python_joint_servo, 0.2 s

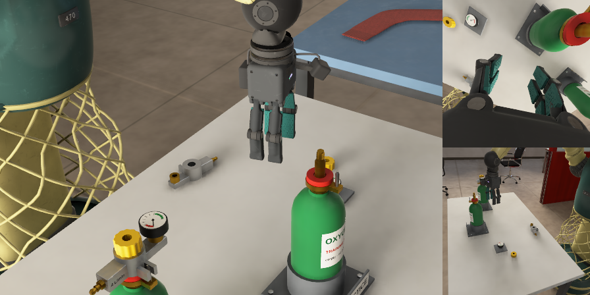R joints 140 8 12 93 -19 -49 6, 809 -196 240, 0 -1 -100, 18 -98 1, 64. Torso joints 580. Camera 1220 -978 820, -45 70 -56, 85 52 -5
arm.servo_j([2.436, 0.143, 0.203, 1.619, -0.327, -0.862, 0.097])
arm.gripper.move(0.064)
torso.move(0.580)

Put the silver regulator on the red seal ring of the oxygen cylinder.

arm.servo_j([2.451, 0.161, 0.240, 1.728, -0.389, -0.794, 0.016])
